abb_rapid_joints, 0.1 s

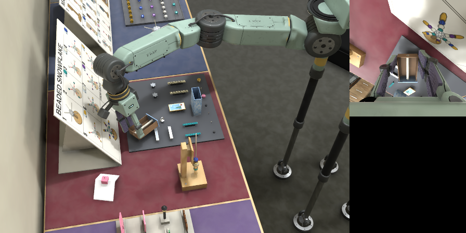R joints 15 95 -87 47 -77 101 0, 858 135 51, -19 12 -97, 54 -82 -21, 51. Torso joints 616. Base. Camera 878 1019 1110, -11 -65 -75, -98 17 0
MoveAbsJ [14.6,94.7,-87.2,46.7,-76.6,100.6,0.2], vmax, fine, tool0;
g_MoveTo 51.0;
Set_torso [615.7];
Set_base [0.0,0.0,0.0];

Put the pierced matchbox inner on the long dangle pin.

MoveAbsJ [18.9,97.0,-85.3,56.0,-76.4,97.7,6.4], vmax, fine, tool0;
g_MoveTo 46.4;
Set_base [-0.1,0.1,0.0];
